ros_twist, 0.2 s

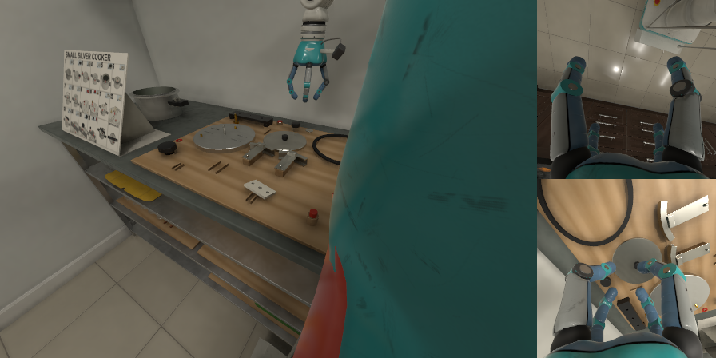R 305 -614 168, -1 0 -100, 94 34 0, 44, tips 0 -28 123, 29 0 123, 0 29 123, -28 0 123. L 299 298 162, 0 0 -100, -50 -87 0, 126, tips 0 73 123, 73 0 123, 0 -73 123, -73 0 123. Base. Head -60 38. Camera 118 -74 296, 39 -68 -61, -87 -50 0

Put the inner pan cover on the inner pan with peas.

right_twist: {linear: {x: 0.077, y: 0.013, z: -0.107}, angular: {x: 0.00, y: 0.00, z: 0.00}}
right_gripper: {position: 0.039}
right_thumb: {thumb_x: 0.000, thumb_y: 0.000, thumb_z: 0.000}
right_index: {index_x: 0.000, index_y: 0.000, index_z: 0.000}
right_middle: {middle_x: 0.000, middle_y: 0.000, middle_z: 0.000}
right_ring: {ring_x: -0.006, ring_y: 0.000, ring_z: 0.000}
left_twist: {linear: {x: 0.000, y: 0.000, z: 0.000}, angular: {x: 0.00, y: 0.00, z: 0.00}}
left_gripper: {position: 0.126}
left_thumb: {thumb_x: 0.000, thumb_y: 0.000, thumb_z: 0.000}
left_index: {index_x: 0.000, index_y: 0.000, index_z: 0.000}
left_middle: {middle_x: 0.000, middle_y: 0.000, middle_z: 0.000}
left_ring: {ring_x: 0.000, ring_y: 0.000, ring_z: 0.000}
cmd_vel: {linear: {x: 0.000, y: 0.000}, angular: {z: 0.00}}
head: {pan: 0.00, tilt: 0.00}
